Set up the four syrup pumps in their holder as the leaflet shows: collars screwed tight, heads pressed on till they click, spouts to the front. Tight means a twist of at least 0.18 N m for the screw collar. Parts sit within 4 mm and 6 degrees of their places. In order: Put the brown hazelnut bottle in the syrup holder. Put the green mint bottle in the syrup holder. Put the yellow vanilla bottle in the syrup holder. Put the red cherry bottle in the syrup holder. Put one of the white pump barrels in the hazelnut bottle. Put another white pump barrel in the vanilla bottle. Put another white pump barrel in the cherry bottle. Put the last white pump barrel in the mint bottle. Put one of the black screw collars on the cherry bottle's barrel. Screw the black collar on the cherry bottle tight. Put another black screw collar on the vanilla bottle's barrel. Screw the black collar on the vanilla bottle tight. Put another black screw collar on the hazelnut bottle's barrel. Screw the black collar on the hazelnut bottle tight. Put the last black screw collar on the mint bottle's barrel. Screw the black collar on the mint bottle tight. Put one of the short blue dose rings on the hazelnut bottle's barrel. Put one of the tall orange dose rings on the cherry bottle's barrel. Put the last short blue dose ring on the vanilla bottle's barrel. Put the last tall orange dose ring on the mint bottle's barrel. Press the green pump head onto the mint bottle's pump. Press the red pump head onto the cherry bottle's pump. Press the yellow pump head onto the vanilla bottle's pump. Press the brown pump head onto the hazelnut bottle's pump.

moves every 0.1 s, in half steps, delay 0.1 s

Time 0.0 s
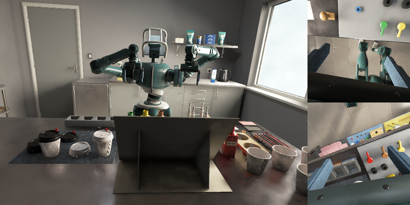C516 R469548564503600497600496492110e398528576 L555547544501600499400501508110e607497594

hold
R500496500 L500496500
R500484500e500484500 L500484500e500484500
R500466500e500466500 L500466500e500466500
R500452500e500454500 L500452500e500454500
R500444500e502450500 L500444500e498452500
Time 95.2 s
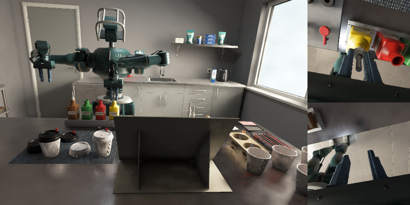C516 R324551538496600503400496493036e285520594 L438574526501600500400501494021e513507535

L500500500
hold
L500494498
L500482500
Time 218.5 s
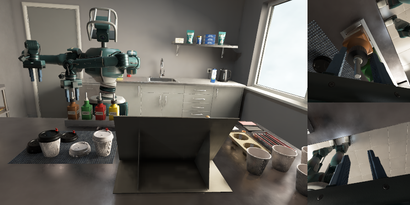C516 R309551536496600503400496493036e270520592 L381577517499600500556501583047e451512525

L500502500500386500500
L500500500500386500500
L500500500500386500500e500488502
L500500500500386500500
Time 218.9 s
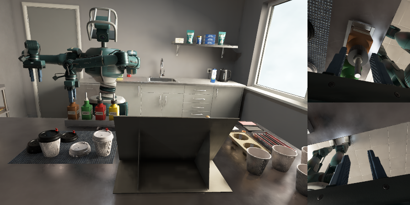C516 R309551536496600503400496493036e270520592 L381577520500600499478501598047e451510525

L500500500500388500500
L500500500500388500500
L500500500500386500500e498486502
L500500500500386500500
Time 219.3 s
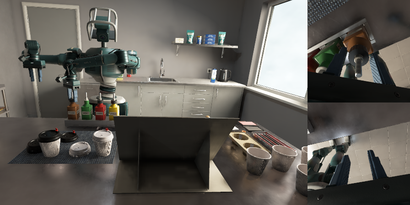C516 R309551536496600503400496493036e270520592 L378577522500600499420501560047e451508525

L500500500500386500500
L500500500500386500500e496486503
L500500500500386500500
L500500500500388500500
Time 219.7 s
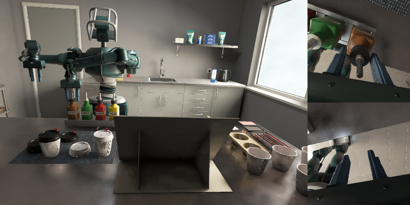C516 R309551536496600503400496493036e270520592 L375577522501600500402501483047e450505526

L500500500500388500500e497482505
L500498500498386500500
L500500500498410500500
L500500500500454500500
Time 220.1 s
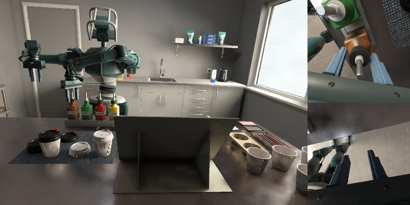C516 R309551536496600503400496493036e270520592 L373577519501600500454501411047e449502527

L500500500
hold
L500500500500502500460
L500500500500500500460
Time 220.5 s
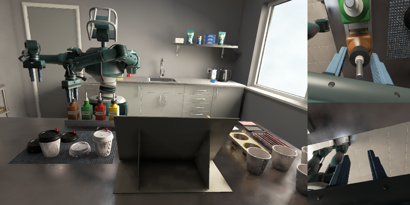C516 R309551536496600503400496493036e270520592 L373577518501600500473501404047e449501527

L500500500500500500460
L500500500500500500490
L500500500500500500490
L500500500500500500490
L500500500500524500500
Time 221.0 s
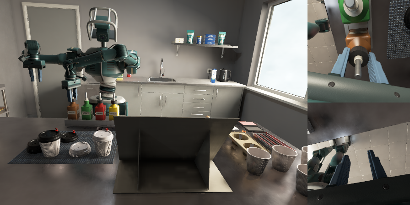C516 R309551536496600503400496493036e270520592 L373577518501600500473501404036e449501527

L500500500500568500500e502508498
L500500500500600500500
L500500500500612500500
L500500502502614500500e506514497
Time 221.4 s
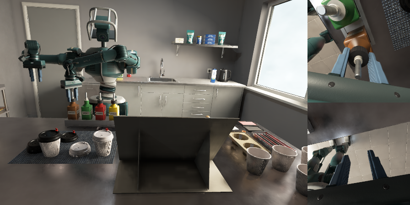C516 R309551536496600503400496493036e270520592 L373577519501600500445501417036e449503527

L500502502502614500500
L500502502502614500500
L500502500502614500500e506514497
L502502500500614500500
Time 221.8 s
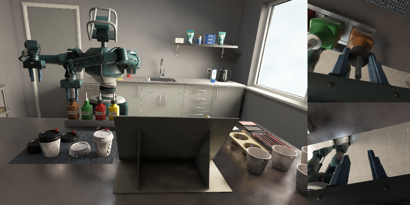C516 R309551536496600503400496493036e270520592 L375577522501600499400501493036e450506526

L500502500500614500500
L500502500500614500500e500512498
L500502500500612500500
L500502502500612500500
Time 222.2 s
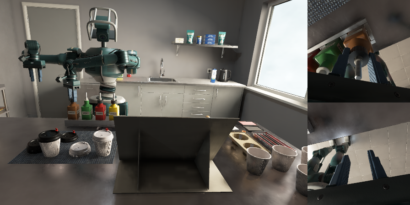C516 R309551536496600503400496493036e270520592 L379577522500600499426501568036e451509525

L500502502502614500500e504508499
L500502502502614500500
L500502502502614500500
L500502502502614500500e500512498
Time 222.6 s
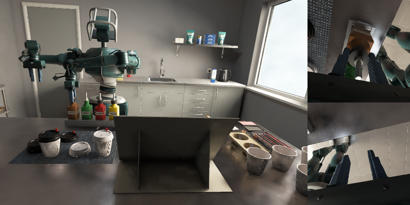C516 R309551536496600503400496493036e270520592 L381577519500600499498501600036e451510525

L500502502502614500500
L500502502502614500500e504504499
L500502502502612500500
L500502502502612500500
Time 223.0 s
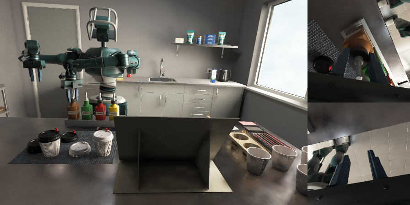C516 R309551536496600503400496493036e270520592 L381577516499600499564501577035e452512525

L500502502502614500500e502506500
L500502500502614500500
L500502500500614500500
L500502500500614500500
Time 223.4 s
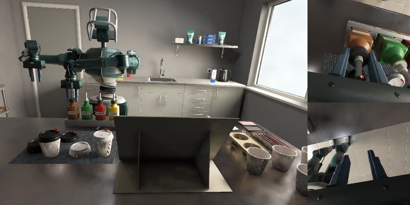C516 R309551536496600503400496493036e270520592 L378577514499600501600501496035e452514525

L500502500500614500500e502500500
L500500500500612500500
L500500500500614500500
L500500502500590500500
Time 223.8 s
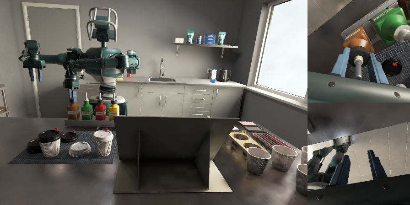C516 R309550536496600503400496493036e270520592 L375577514500600501566501425035e452514525

L500500502502546500500
hold
hold
L498500500500500500500
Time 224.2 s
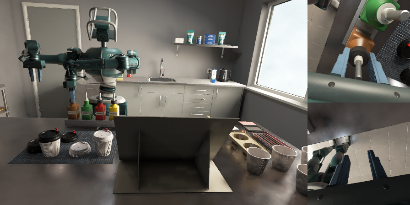C516 R309551536496600503400496493036e270520592 L374577515500600501531501405035e452516525

hold
hold
hold
L500500500500500500515
L500500500500500500512
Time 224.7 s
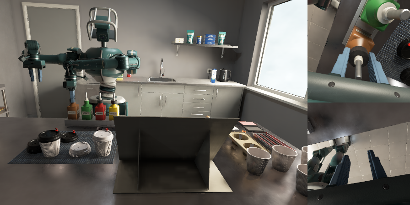C516 R309551536496600503400496493036e270520592 L374577515501600501531500405035e452516525

hold
hold
L500500500500490500500
L500500500500452500500
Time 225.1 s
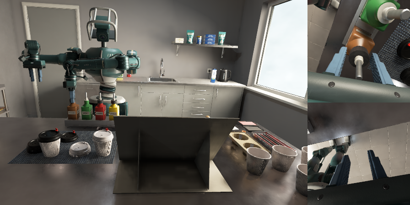C516 R309551536496600503400496493036e270520592 L374577515501600501531500405047e452516525

L500500500500412500500e498494500
L500500500500392500500
L500500500500388500500e498492500
L500500500500390500500
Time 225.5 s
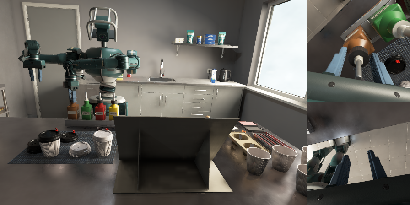C516 R309551536496600503400496493036e270520592 L375577514500600501574500433047e452515525

L500500500500390500500e498494500
L500500500500388500500
L500500500500388500500e502490502
L500500500500388500500
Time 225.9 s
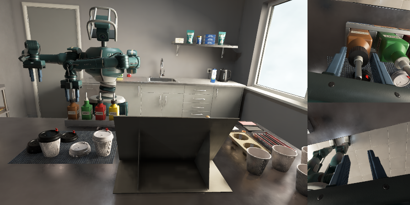C516 R309551536496600503400496493036e270519593 L379577514499600501600500506047e451514525

L500500500500390500500
L500498500500390500500e498492500
L502500500500388500500
L500500500500388500500
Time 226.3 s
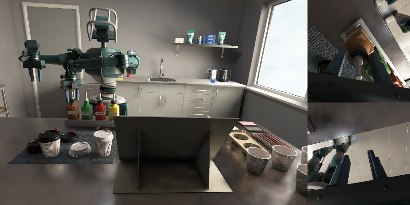C516 R309551536496600503400496493036e270520592 L381577516499600500573501569047e451513525

L500502500500388500500e496492501
L500500500500388500500
L500500500500390500500
L500500500500390500500e498488502
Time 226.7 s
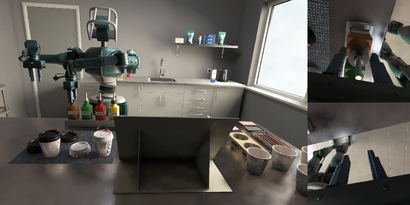C516 R309551536496600503400496493036e270519592 L381577520499600499491501600047e451511525

L500500500500390500500
L500498500500388500500
L500500502500398500500e500488502
L500500500500438500500
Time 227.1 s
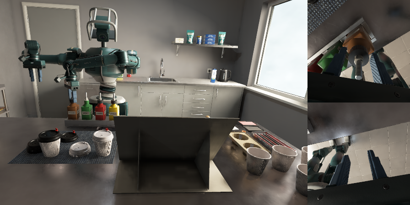C516 R309551536496600503400496493036e270520592 L379577522500600499423501564047e451509525

L500500500500478500500
hold
L500500500500500500460
L500500500500500500460
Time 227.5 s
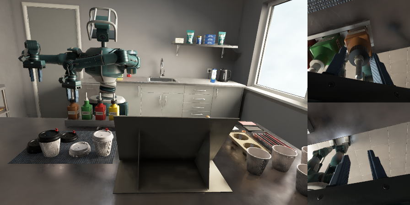C516 R309551536496600503400496493036e270520592 L378577522501600499408501540047e450508526

L500500500500500500460
hold
L500500500500510500500
L500500500500550500500
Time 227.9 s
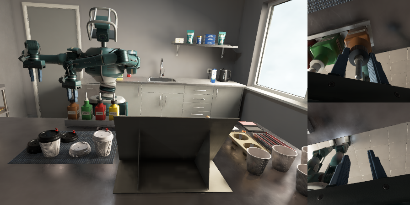C516 R309551536496600503400496493036e270520592 L378577522501600499408501540036e450508526

L500500500500592500500
L500500500502612500500e506510499
L500500500502614500500
L500500502500614500500
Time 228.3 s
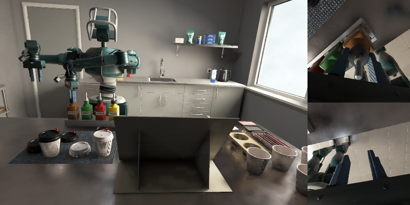C516 R309551536496600503400496493036e270520592 L380577521500600499442501581036e451510525

L500500502500614500500e500510498
L500500502502616500500
L500500502502616500500e502502500
L500500502502616500500
